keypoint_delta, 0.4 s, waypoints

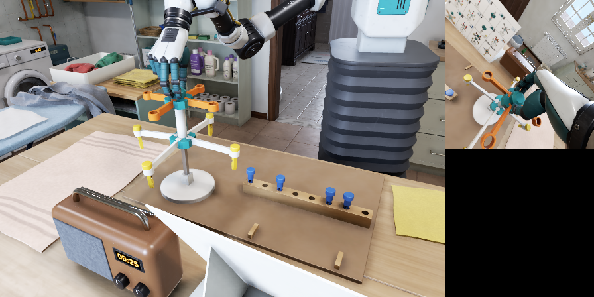R -114 259 753, 0 100 0, -29 0 -96, 29, tips 14 24 124, 24 67 126, 6 69 125, -10 41 58, -21 40 53. Base. Camera 553, -2 49 87, 100 4 0

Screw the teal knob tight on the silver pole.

R499500500512500477491500523t503516496i499491498m500491498r499501499l500501497 B500500500
